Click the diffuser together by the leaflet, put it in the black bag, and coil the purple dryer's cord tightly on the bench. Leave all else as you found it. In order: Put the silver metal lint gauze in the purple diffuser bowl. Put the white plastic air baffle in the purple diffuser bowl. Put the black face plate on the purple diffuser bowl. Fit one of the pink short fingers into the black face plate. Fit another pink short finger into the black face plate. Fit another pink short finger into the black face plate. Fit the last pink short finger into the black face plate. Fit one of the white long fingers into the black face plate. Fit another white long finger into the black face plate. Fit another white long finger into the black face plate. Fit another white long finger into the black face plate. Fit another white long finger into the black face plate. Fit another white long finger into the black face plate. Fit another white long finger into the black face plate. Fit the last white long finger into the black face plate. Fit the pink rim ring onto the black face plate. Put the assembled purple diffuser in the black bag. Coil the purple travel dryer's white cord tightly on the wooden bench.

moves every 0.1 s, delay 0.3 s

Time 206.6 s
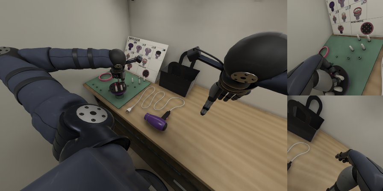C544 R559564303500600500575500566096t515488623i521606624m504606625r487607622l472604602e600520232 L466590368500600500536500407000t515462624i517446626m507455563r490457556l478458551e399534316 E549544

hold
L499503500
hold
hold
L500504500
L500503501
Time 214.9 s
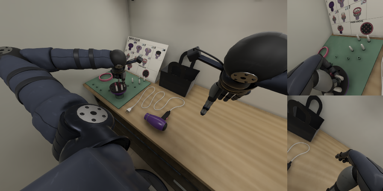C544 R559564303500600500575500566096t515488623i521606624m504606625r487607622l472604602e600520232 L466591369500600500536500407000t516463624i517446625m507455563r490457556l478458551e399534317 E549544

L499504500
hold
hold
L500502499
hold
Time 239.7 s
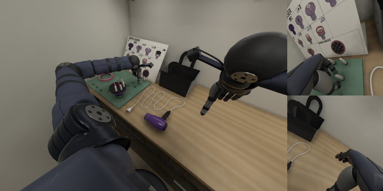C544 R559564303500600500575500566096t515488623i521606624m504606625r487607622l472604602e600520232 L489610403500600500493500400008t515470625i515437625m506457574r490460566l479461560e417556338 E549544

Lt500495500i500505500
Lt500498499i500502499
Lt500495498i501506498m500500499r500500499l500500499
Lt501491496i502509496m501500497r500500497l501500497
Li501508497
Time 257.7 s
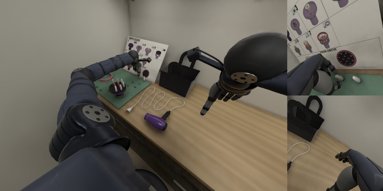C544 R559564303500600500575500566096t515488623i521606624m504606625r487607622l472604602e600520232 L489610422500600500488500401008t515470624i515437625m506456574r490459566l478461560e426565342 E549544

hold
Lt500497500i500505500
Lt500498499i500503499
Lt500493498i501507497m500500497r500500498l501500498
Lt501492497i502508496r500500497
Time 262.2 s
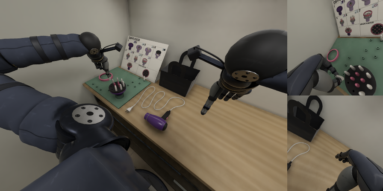C544 R559564303500600500575500566096t515488623i521606624m504606625r487607622l472604602e600520232 L446577368500600501527501404000t517464624i516444625m506455563r490457556l478459551e390526291 E549544

L500507500
hold
Lt499492498i501508497
hold
Li501509497m500500499l501500500
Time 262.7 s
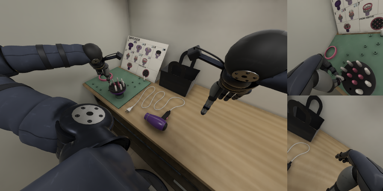C544 R559564303500600500575500566096t515488623i521606624m504606625r487607622l472604602e600520232 L445585368500600500528500404000t517464624i516444626m506455564r490457556l478459552e390526291 E549544

L500501500t500492497
L500502499
L500502499
L500502500
L500502500
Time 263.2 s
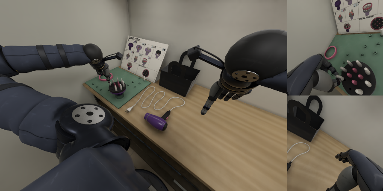C544 R559564303500600500575500566096t515488623i521606624m504606625r487607622l472604602e600520232 L445585368500600500528500404000t516464624i516444626m506455563r490457556l478459552e390526291 E549544

L500502500
hold
hold
hold
hold
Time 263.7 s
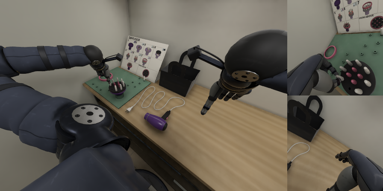C544 R559564303500600500575500566096t515488623i521606624m504606625r487607622l472604602e600520232 L445586368500600500528500404000t516464624i516444626m506455563r490457556l478458551e390527291 E549544

L500501500
L501502500
L501503500
L500503499
L500503499t499492498l500500499
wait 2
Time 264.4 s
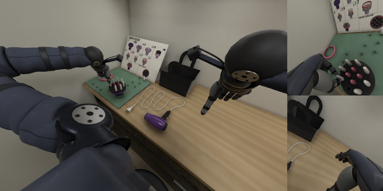C544 R559564303500600500575500566096t515488623i521606624m504606625r487607622l472604602e600520232 L445587368500600500528500404000t516464624i516444626m506455563r490457556l478458551e390527292 E549544

hold
L500502500t500490497i502511496
L500503500t500491497i502510497
L500504500t500492497i502509497
L500505500t500491497i501510497
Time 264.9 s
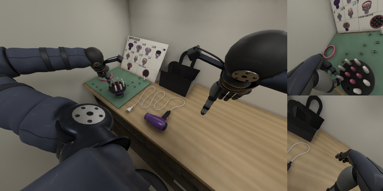C544 R559564303500600500575500566096t515488623i521606624m504606625r487607622l472604602e600520232 L445588367500600500528500404000t515464624i516444626m506455563r490457556l478459551e390527292 E549544

Lt500490497i501511496
L500504500t501489497
L500504500
L500505500
hold
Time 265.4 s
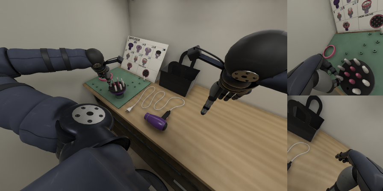C544 R559564303500600500575500566096t515488623i521606624m504606625r487607622l472604602e600520232 L445589368500600501528501404000t514464624i516445626m506455563r490457556l478459551e390527292 E549544

L500505500
hold
L500504499
L500504499
L500505500
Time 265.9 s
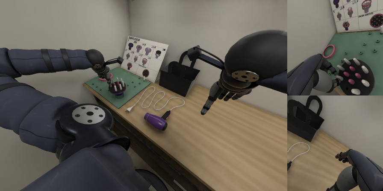C544 R559564303500600500575500566096t515488623i521606624m504606625r487607622l472604602e600520232 L445590368500600501528501404000t514464624i516445626m506455563r490457556l478459551e390527292 E549544

hold
L500505500
Lt503489497
L500506500
hold
hold
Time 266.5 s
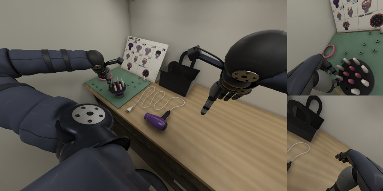C544 R559564303500600500575500566096t515488623i521606624m504606625r487607622l472604602e600520232 L445590368500600501528501404000t514464624i516445626m506455563r490457556l478459551e390527293 E549544

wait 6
L500501501
L501501500
L501500500
L500498499
L500498499
L500498500
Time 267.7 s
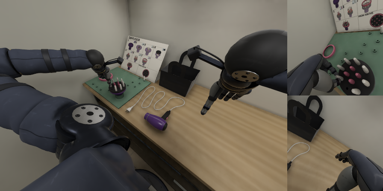C544 R559564303500600500575500566096t515488623i521606624m504606625r487607622l472604602e600520232 L445590368500600500528501404000t515464624i516445626m506455563r490457556l478459551e390527292 E549544

Lt502492497i501507497
Lt502495498i501504498m500500501l501500501
Lm500501502r500501502l501500502
Lm500501503l501501502
Lt501495499r500501502l500501502
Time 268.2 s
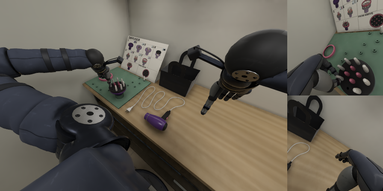C544 R559564303500600500575500566096t515488623i521606624m504606625r487607622l472604602e600520232 L445589367500600500528500404000t515464624i516444625m506455563r490457556l478459551e390527292 E549544

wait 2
L500500500t500497499i500502499
L500501500t500500499i500499500
Lt500502500i500499500l500500499
Lt500503500i500497500
L500497500t500504500i499496500
L501493500
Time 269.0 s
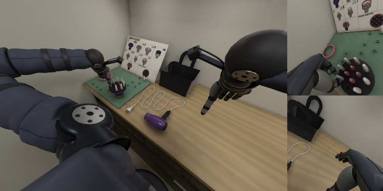C544 R559564303500600500575500566096t515488623i521606624m504606625r487607622l472604602e600520232 L445589368500600500528500404000t516465624i516443625m506456566r490458559l478460553e390527292 E549544

L500487499i499497500l501500501
L500485499i500498500m500501503r500500502l501501502
L500489500i500498500m500502504l501502503
Lm500501504l500501505
Lm500501503r500500502l500500504
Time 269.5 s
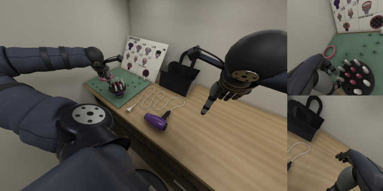C544 R559564303500600500575500566096t515488623i521606624m504606625r487607622l472604602e600520232 L445587367500600500528500404007t516469624i516439625m506456566r490458559l478460553e390526291 E549544

Lm500500502
L501499500m500500502r500500502l501500502
L503495501500501500500r500500502
L506491504500502500500t499500500m500499502r500500502
L512492509500503500500
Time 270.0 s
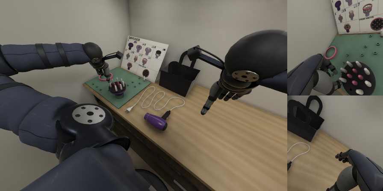C544 R559564303500600500575500566096t515488623i521606624m504606625r487607622l472604602e600520232 L445584368500600500528500404007t516469624i516437625m507458571r490458562l478461558e390526291 E549544

L517495513500504500500r500501501
L520498517500505500500m500499501r500501501
L521501519500506500500
L522503519500506500500r500501501
L523503519500506500500
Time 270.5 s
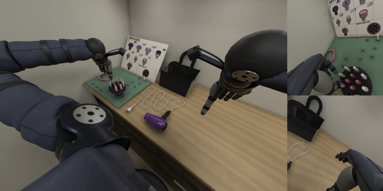C544 R559564303500600500575500566096t515488623i521606624m504606625r487607622l472604602e600520232 L450581371500600500523500403008t515469624i516437625m507457573r490459564l479461559e392526297 E549544

L524503519501506500500
L525504519501505500500
L524504520500505500500
L524503520500506500500
L524502520501506500500
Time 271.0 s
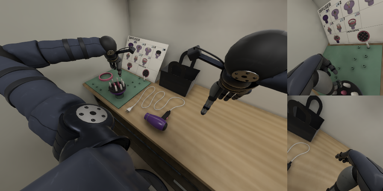C544 R559564303500600500575500566096t515488623i521606624m504606625r487607622l472604602e600520232 L462582382500600500512500401008t515469624i516437625m507456574r490460566l479461559e397531312 E549544

L524502519500505500500
L524502520500505500500
L524502521501505499500
L524503521501506499500
L524503520500506500500
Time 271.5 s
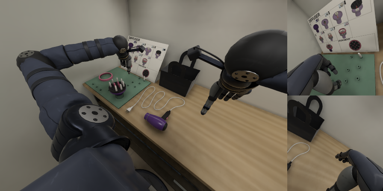C544 R559564303500600500575500566096t515488623i521606624m504606625r487607622l472604602e600520232 L475583393499600500502500400008t515469624i516437625m507456574r490460566l479461559e406541327 E549544

L525502519500505500500
L524503519501505500500
L522505518501506500500
L519509515501506500500
L515515512501505500500e512507506
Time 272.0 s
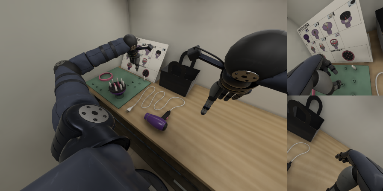C544 R559564303500600500575500566096t515488623i521606624m504606625r487607622l472604602e600520232 L489585404500600499492499400008t515469624i516437625m507456574r490460566l479461559e419555339 E549544

L511521509500505500500
L506523506500506500500
L503526503500505500500
L500526502501503500500
L500524501
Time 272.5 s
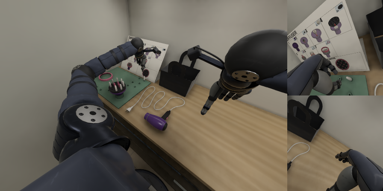C544 R559564303500600500575500566096t515488623i521606624m504606625r487607622l472604602e600520232 L498591412500600500481500402008t515469624i516437625m507456574r490460566l479461559e428562344 E549544

L500518499
L500512499
hold
hold
hold
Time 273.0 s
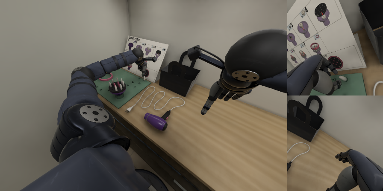C544 R559564303500600500575500566096t515488623i521606624m504606625r487607622l472604602e600520232 L499604413499600500476500403008t515469624i516437625m507456574r490460566l479461559e427564343 E549544

hold
L501503500
L502505500
L502506500
L502505500
L501504500
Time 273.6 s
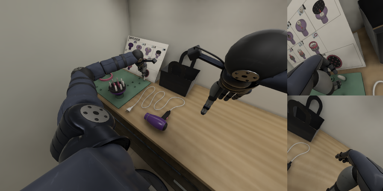C544 R559564303500600500575500566096t515488623i521606624m504606625r487607622l472604602e600520232 L499606413499600501476500403008t515469624i516437625m507456574r490460566l479461559e427564343 E549544

hold
L500501500
hold
hold
hold
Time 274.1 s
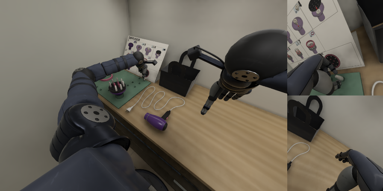C544 R559564303500600500575500566096t515488623i521606624m504606625r487607622l472604602e600520232 L499609413499600500476500403008t515469624i516437625m507456574r490460566l479461559e427565343 E549544

Lt500496500i500504500
hold
Li500504500
Lt500497500i500505500
Lt500497500
Lt500497500i501505500
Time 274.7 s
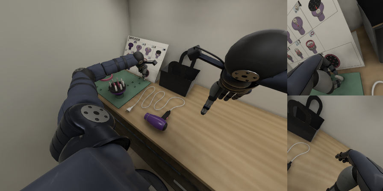C544 R559564303500600500575500566096t515488623i521606624m504606625r487607622l472604602e600520232 L499609413499600500476500403003t515466624i516440625m507456574r490460566l479461559e427565343 E549544

Lt500499500i500503499
Lt501495498i501507497m500500498r500500498l500499499
Lt501492497i501508497m500500497r500500497l500500497
Lm500500497r500500497l501500497
Lt500491498i501508498m500500497r500500497l501500497
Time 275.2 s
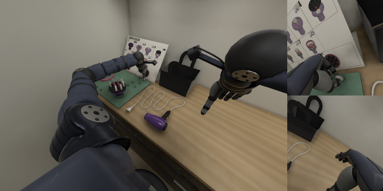C544 R559564303500600500575500566096t515488623i521606624m504606625r487607622l472604602e600520232 L499609413499600500476500403000t515465625i516444626m507456574r490460566l479461559e427565343 E549544

Lm500500497r500500497
Lt501492498m500500497l500500498
Lm500500497r500500497l500500498
hold
L500496499m500500497r500499497l500499498
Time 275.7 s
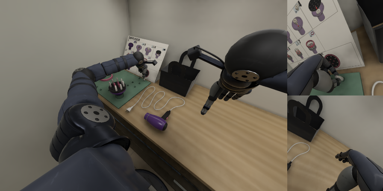C544 R559564303500600500575500566096t515488623i521606624m504606625r487607622l472604602e600520232 L499609413499600501476500403000t515464624i516444626m507456569r490460561l479461555e427565343 E549544

L500491499
L499484498m500500497l500499498
L496479496
L493476493500501500500m500499498r500499499l500499499
L489477489
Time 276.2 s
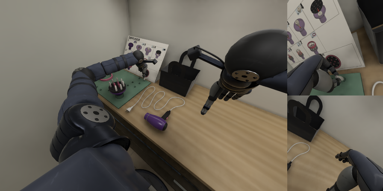C544 R559564303500600500575500566096t515488623i521606624m504606625r487607622l472604602e600520232 L499606413499600500476500403000t515464624i516444626m507456565r490459557l479460552e427565343 E549544

L487477486
L485477485499500500500r499498499
L485477485499501500500
L485477486
L485478486
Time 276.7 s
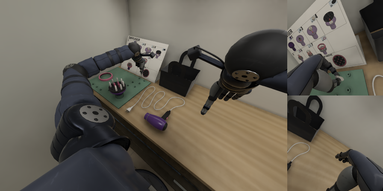C544 R559564303500600500575500566096t515488623i521606624m504606625r487607622l472604602e600520232 L494594408499600501476501403000t515464624i516444626m507455563r490458556l478459551e422559341 E549544

L486479485
L486480484
L486481484500501500500
L484485482
L481491480499501499500
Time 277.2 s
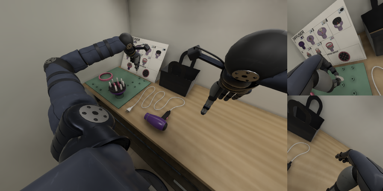C544 R559564303500600500575500566096t515488623i521606624m504606625r487607622l472604602e600520232 L486582399500600500475500403000t515464624i516444626m507455563r490457556l478459551e413549334 E549544

L480495479
L479497479
L479497479500501500500
L480496479e484488472
L480497478
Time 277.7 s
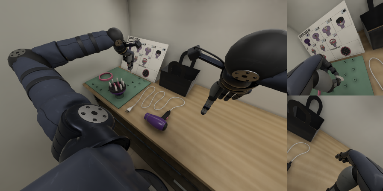C544 R559564303500600500575500566096t515488623i521606624m504606625r487607622l472604602e600520232 L477576389500600500473500404000t515464624i516444626m507455563r490457556l478459551e403538323 E549544

L479498478
L478498478499501500500
L478498478
L478498478
L479498479
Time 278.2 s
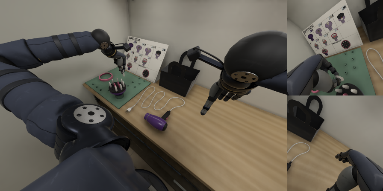C544 R559564303500600500575500566096t515488623i521606624m504606625r487607622l472604602e600520232 L466575378500600500473500404000t515464624i516444626m507455563r490457556l478459551e395531306 E549544

L480498479500501500500
L480500480
L483505483
L488512488
L493517493
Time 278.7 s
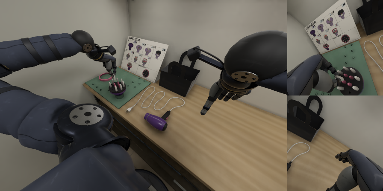C544 R559564303500600500575500566096t515488623i521606624m504606625r487607622l472604602e600520232 L454575365501600500471500404000t515464624i516444626m507455563r490457556l478459551e389529288 E549544

L498520498e498506498
L500518500
L501513499
L501507499
L500503499
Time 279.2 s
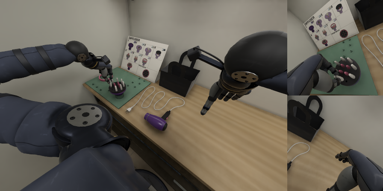C544 R559564303500600500575500566096t515488623i521606624m504606625r487607622l472604602e600520232 L449582361501600500471500404000t515464624i516444626m507455563r490457556l478459551e387531279 E549544

hold
hold
hold
L500500500
L499502500
hold
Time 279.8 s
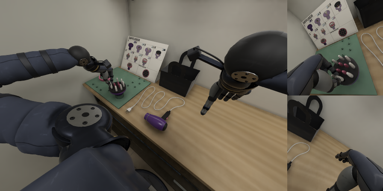C544 R559564303500600500575500566096t515488623i521606624m504606625r487607622l472604602e600520232 L449585361501600500471500404000t515464624i516444626m507455563r490457556l478459551e386531279 E549544

L499502500
hold
L500501500
hold
hold
hold
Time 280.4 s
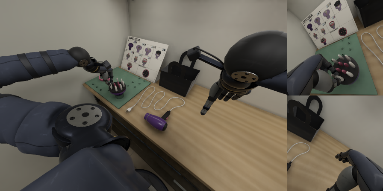C544 R559564303500600500575500566096t515488623i521606624m504606625r487607622l472604602e600520232 L449586361501600500471500404000t515464624i516444626m507455563r490457556l478459551e386532279 E549544

L500501499
L501502499
L501502499
L500503500
L500503500
L500503500
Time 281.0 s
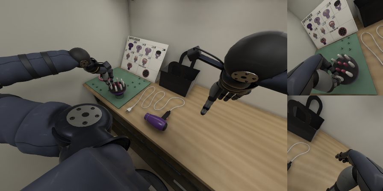C544 R559564303500600500575500566096t515488623i521606624m504606625r487607622l472604602e600520232 L449587361501600500471500404000t515464624i516444626m507455563r490457556l478459551e386532279 E549544

L500503500
hold
L500500500
hold
hold
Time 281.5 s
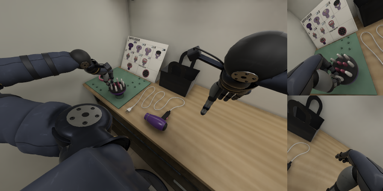C544 R559564303500600500575500566096t515488623i521606624m504606625r487607622l472604602e600520232 L449588361501600500471500404000t515464624i516444626m507455563r490457556l478459551e386532279 E549544

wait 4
Lt500492497
L500502499t500490497i502511496
L500503499
L500504500t501489497i502512496
L500505500
hold
L500504500
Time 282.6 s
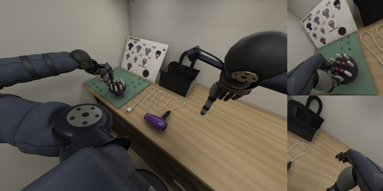C544 R559564303500600500575500566096t515488623i521606624m504606625r487607622l472604602e600520232 L449589361501600500471500404000t515464624i516445626m507455563r490457556l478459551e386532279 E549544

L499504500
L500505500
hold
L500505500
hold
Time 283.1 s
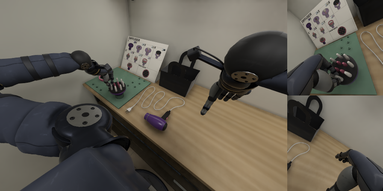C544 R559564303500600500575500566096t515488623i521606624m504606625r487607622l472604602e600520232 L449589361501600500471500404000t515463624i516444626m507455563r490457556l478459551e386532279 E549544

L500504500
L500504500
L500505500
hold
L500505500
